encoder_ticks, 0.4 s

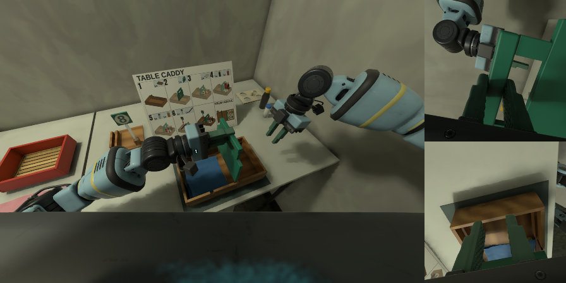R joints 96 50 -79 101 96 -87 -59, 470 -220 146, -9 23 -97, -94 -34 0, 27. L joints 53 34 -57 124 56 -20 86, 408 -50 227, 32 -95 -1, 0 1 -100, 19. Torso joints 477. Base. Head 0 52. Camera 139 0 541, 62 0 -79, 0 -100 0
3143,2612,1147,3199,3140,1060,1373,27,2650,2435,1404,3463,2683,1820,3030,19,477,0,0,2048,2048,2639

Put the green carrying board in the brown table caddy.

3143,2612,1147,3199,3140,1060,1373,27,2653,2439,1396,3455,2694,1830,3024,0,477,0,0,2048,2048,2639
